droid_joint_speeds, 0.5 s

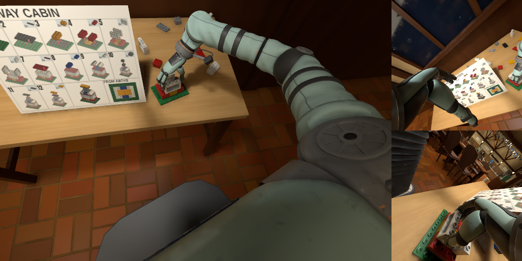R joints 58 55 -48 78 128 -81 -43, 539 -214 770, -4 1 -100, 3 100 1, 55, tips 13 6 104, 17 77 105, 3 72 106. L joints 150 49 -94 100 131 -95 109, 468 3 1179, 0 0 -100, -100 0 0, 81, tips 13 10 103, 18 -89 104, 3 -90 105. Torso joints 180. Base. Head -30 55. Camera 158 -37 1274, 32 -29 -90, -49 -87 10

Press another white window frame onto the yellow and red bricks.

[-0.01, -0.02, 0.00, -0.02, -0.01, 0.01, -0.02, 0.50, 0.000, 0.000, 0.000, 0.000, 0.000, 0.000, 0.000, 0.000, 0.000, 0.00, 0.00, 0.00, -0.01, 0.00, 0.00, 0.00, 0.00, 0.000, 0.000, 0.000, 0.000, 0.000, 0.000, 0.000, 0.000, 0.000, 0.000, 0.000, 0.000, 0.000, 0.00, 0.00]
